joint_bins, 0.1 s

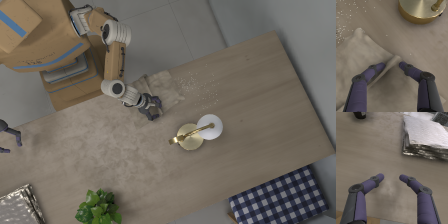R joints 161 31 -110 117 -72 7 -107, 504 -215 870, 67 2 -74, 17 -98 12, 34, tips 0 -26 146, 0 25 147. L joints 148 20 -143 79 -73 17 -79, 563 415 765, 29 41 -87, 82 -57 1, 31, tips 0 24 145, 0 -23 146. Torso joints 167. Camera 772 382 1937, -16 6 -99, 36 93 0

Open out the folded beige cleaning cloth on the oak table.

128 128 128 128 128 128 128 69 128 128 128 128 128 128 128 128 128 128 128 128 128 64 128 128 128 128 128 128 128
